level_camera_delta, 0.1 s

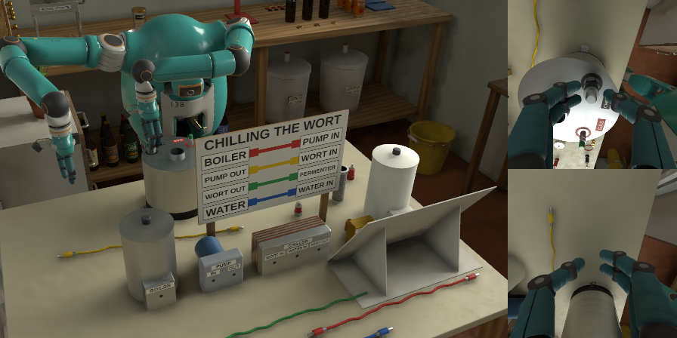R -524 905 1325, 0 100 0, -49 0 87, 21, tips 0 -20 146, 12 19 147, -12 18 146. L -304 868 1475, 1 100 0, -50 0 86, 32, tips 0 25 145, 12 -25 146, -12 -24 146. Base. Camera 1877, 1 55 84, 100 -2 0

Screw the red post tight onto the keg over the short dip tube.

R500500500500500500501t500500500i500500500m500500500 L506465499500485500509t500505500i500496500m500495500
